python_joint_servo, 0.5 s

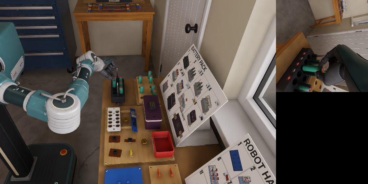R joints 82 26 -93 113 47 -48 -2, 501 132 99, 57 2 -82, -4 100 0, 4, tips 16 34 124, 17 60 125, 7 45 62, -10 43 56, -22 42 51. Torso joints 601. Camera 563 -749 758, 6 75 -65, 100 -6 2
arm.servo_j([1.437, 0.447, -1.626, 1.978, 0.817, -0.838, -0.030])
arm.gripper.move(0.004)
arm.move_thumb(0.016, 0.034, 0.124)
arm.move_index(0.017, 0.060, 0.125)
arm.move_middle(0.007, 0.045, 0.062)
arm.move_ring(-0.010, 0.043, 0.056)
arm.move_little(-0.022, 0.042, 0.051)
torso.move(0.601)

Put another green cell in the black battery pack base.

arm.servo_j([1.428, 0.447, -1.629, 1.972, 0.808, -0.832, -0.031])
arm.gripper.move(0.000)
arm.move_thumb(0.018, 0.049, 0.119)
arm.move_index(0.019, 0.046, 0.120)
arm.move_middle(0.007, 0.044, 0.063)
arm.move_ring(-0.011, 0.043, 0.056)
arm.move_little(-0.021, 0.042, 0.051)
